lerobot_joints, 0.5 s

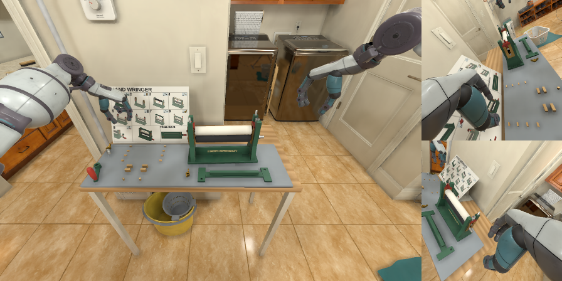R joints 148 72 -113 105 95 -58 10, 724 -396 327, 0 -1 -100, 92 39 0, 48, tips 21 24 153, 34 93 155, 10 92 155. L joints 102 37 -53 49 96 -85 -64, 919 348 191, 1 -1 -100, -33 94 -1, 23, tips 21 -28 153, 22 -88 155, 9 -55 92. Torso joints 442. Base. Head -4 38. Camera 220 -6 590, 79 -6 -62, -8 -100 0
{"right_j1.pos": 148.4, "right_j2.pos": 72.1, "right_j3.pos": -112.9, "right_j4.pos": 104.7, "right_j5.pos": 94.6, "right_j6.pos": -58.2, "right_j7.pos": 9.9, "right_grip.pos": 40, "right_thumb_x.pos": 21.1, "right_thumb_y.pos": 23.9, "right_thumb_z.pos": 153.0, "right_index_x.pos": 34.0, "right_index_y.pos": 92.6, "right_index_z.pos": 154.5, "right_middle_x.pos": 9.6, "right_middle_y.pos": 91.9, "right_middle_z.pos": 154.6, "left_j1.pos": 101.7, "left_j2.pos": 36.7, "left_j3.pos": -53.3, "left_j4.pos": 49.0, "left_j5.pos": 96.0, "left_j6.pos": -84.9, "left_j7.pos": -63.5, "left_grip.pos": 19, "left_thumb_x.pos": 21.2, "left_thumb_y.pos": -28.2, "left_thumb_z.pos": 153.0, "left_index_x.pos": 22.2, "left_index_y.pos": -88.0, "left_index_z.pos": 154.9, "left_middle_x.pos": 8.9, "left_middle_y.pos": -54.7, "left_middle_z.pos": 92.5, "t1.pos": 442.2, "forward.pos": 0.0, "left.pos": 0.0, "turn_left.pos": 0.0, "pan.pos": -4.4, "tilt.pos": 38.0}

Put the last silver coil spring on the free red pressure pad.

{"right_j1.pos": 148.4, "right_j2.pos": 72.1, "right_j3.pos": -112.8, "right_j4.pos": 104.7, "right_j5.pos": 94.6, "right_j6.pos": -58.3, "right_j7.pos": 9.9, "right_grip.pos": 40, "right_thumb_x.pos": 21.3, "right_thumb_y.pos": 24.5, "right_thumb_z.pos": 153.3, "right_index_x.pos": 34.0, "right_index_y.pos": 92.6, "right_index_z.pos": 154.5, "right_middle_x.pos": 9.6, "right_middle_y.pos": 92.0, "right_middle_z.pos": 154.7, "left_j1.pos": 98.0, "left_j2.pos": 38.6, "left_j3.pos": -50.7, "left_j4.pos": 40.0, "left_j5.pos": 94.7, "left_j6.pos": -82.9, "left_j7.pos": -72.1, "left_grip.pos": 19, "left_thumb_x.pos": 21.1, "left_thumb_y.pos": -27.4, "left_thumb_z.pos": 153.8, "left_index_x.pos": 22.1, "left_index_y.pos": -87.1, "left_index_z.pos": 154.9, "left_middle_x.pos": 8.8, "left_middle_y.pos": -55.0, "left_middle_z.pos": 92.2, "t1.pos": 442.1, "forward.pos": 0.1, "left.pos": -0.1, "turn_left.pos": 0.0, "pan.pos": -4.3, "tilt.pos": 38.0}
